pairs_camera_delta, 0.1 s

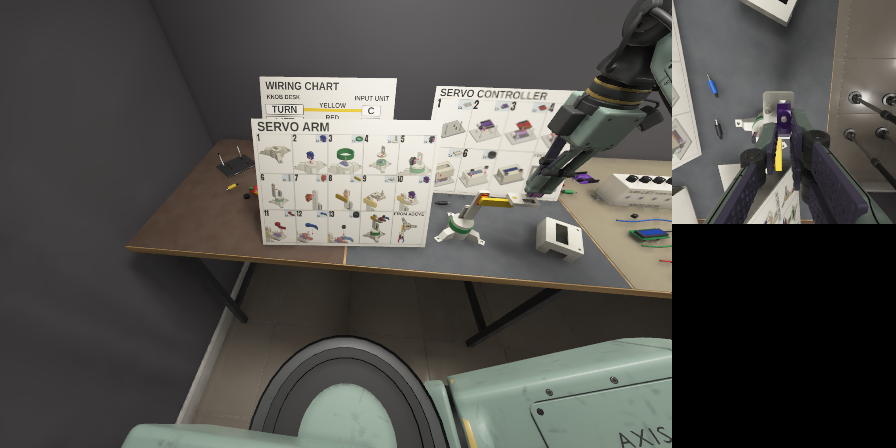R 397 -82 440, 0 66 75, -11 75 -65, 11. Base. Camera 480, 0 -67 -75

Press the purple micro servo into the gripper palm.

position x=+0 y=+1 z=+2 rotation rx=-0.3 ry=-0.1 rz=+0.2 grip=-11 | base forward=+0 left=+0 turn_left=+0.0
